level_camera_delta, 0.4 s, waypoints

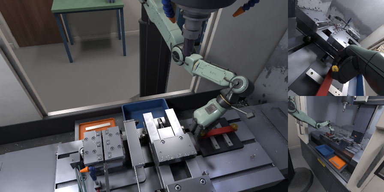R 268 712 452, 0 100 0, -95 0 -33, 19, tips 18 36 148, 31 74 149, 7 74 150, -13 52 68. Base. Camera 1730, 1 73 69, 100 -2 0

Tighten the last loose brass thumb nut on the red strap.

R501500501500511500485t510530489i498488496m500481491r500500500 B500500499
